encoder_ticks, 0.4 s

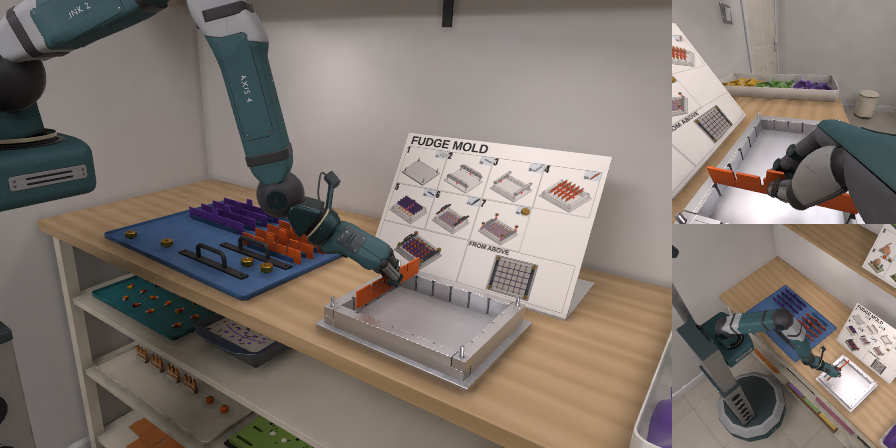R joints 55 57 110 -38 57, 437 -468 929, 66 -5 -75, -12 -99 -4, 0, tips 15 39 124, 24 51 126, 6 53 125. Torso joints 780. Base. Camera -267 -925 1309, 73 60 -33, 63 -77 0
2670,2693,3301,1617,2702,0,15,39,124,24,51,126,6,53,125,780,0,0,2048

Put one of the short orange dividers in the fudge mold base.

2669,2710,3298,1592,2695,0,16,52,119,22,44,123,6,48,122,780,0,0,2048
